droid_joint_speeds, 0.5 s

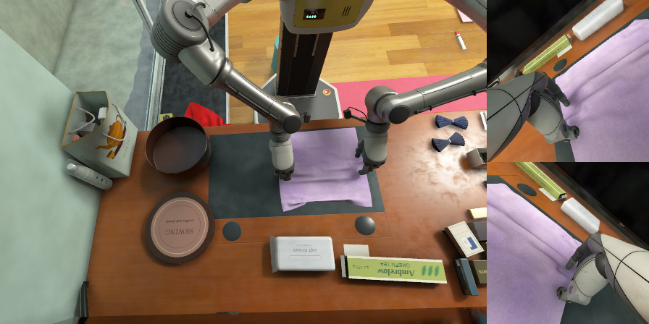R joints 100 53 -116 111 -132 48 -79, 593 -172 16, 0 1 -100, 100 4 0, 24, tips 14 22 134, 16 78 136, 7 47 80, -11 43 71. L joints 81 47 -87 110 -134 72 -87, 584 84 16, 0 0 -100, -100 -3 0, 27, tips 14 -20 134, 16 -81 136, 7 -47 80, -11 -43 72. Torso joints 609. Camera 882 -266 856, -36 -5 -93, 3 100 -7

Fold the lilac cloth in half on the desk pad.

[0.00, 0.00, 0.00, 0.00, 0.00, 0.00, 0.00, 0.88, 0.002, 0.008, 0.000, 0.002, -0.017, 0.000, 0.000, 0.000, 0.000, 0.000, 0.000, 0.000, 0.00, 0.00, 0.00, 0.00, 0.00, 0.00, 0.00, 0.85, 0.001, -0.008, 0.000, -0.001, 0.014, 0.001, 0.000, 0.000, 0.000, 0.000, 0.000, 0.000, 0.000]
